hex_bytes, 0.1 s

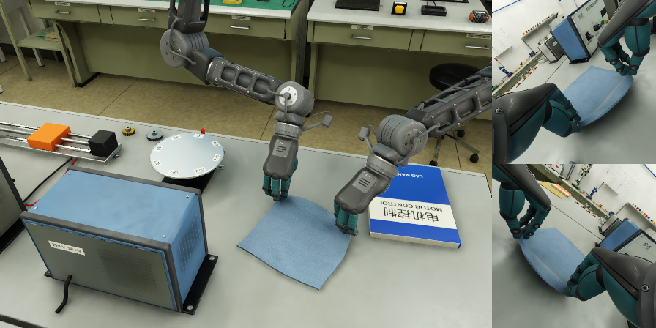R 74 641 690, -2 100 -3, -37 -3 -93, 0, tips 17 36 126, 21 51 126, 6 51 125, -13 47 122. L 203 641 594, -3 100 -2, 78 4 63, 0, tips 16 -37 125, 21 -52 126, 5 -50 125, -13 -47 122. Base. Camera 680, -1 62 78, 100 2 0

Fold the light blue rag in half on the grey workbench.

7D18A37558577FF807FFF8008008008008008008008008008008008007DD75A7597AA80080CFFF800800800800800800800800800800800800800800800
